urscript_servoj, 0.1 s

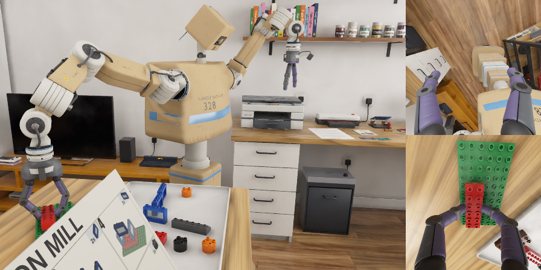R joints 43 119 -89 71 -54 35 -2, 7 -747 35, 1 1 -100, 57 82 1, 25, tips 0 -21 145, 0 21 146. L joints 156 20 -121 96 -84 57 -117, 343 222 306, 0 0 -100, 0 -100 0, 126, tips 0 75 146, 0 -74 147. Torso joints 429. Base. Camera 731 -1225 437, -48 84 -24, 87 50 1
servoj([0.7583, 2.0796, -1.5471, 1.2329, -0.9443, 0.6058, -0.0319]) # right
rq_move(204) # right
set_thumb([0.000, -0.021, 0.145]) # right
set_index([0.000, 0.021, 0.146]) # right
servoj([2.7189, 0.3477, -2.1057, 1.6780, -1.4638, 0.9970, -2.0507]) # left
rq_move(0) # left
set_thumb([0.000, 0.075, 0.146]) # left
set_index([0.000, -0.074, 0.147]) # left
set_torso([0.429])
set_base([0.000, 0.000, 0.0000])

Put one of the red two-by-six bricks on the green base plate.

servoj([0.7663, 2.0736, -1.5566, 1.2340, -0.9382, 0.5991, -0.0274]) # right
rq_move(235) # right
set_thumb([0.000, 0.003, 0.135]) # right
set_index([0.000, -0.013, 0.129]) # right
set_base([0.000, 0.000, 0.0001])
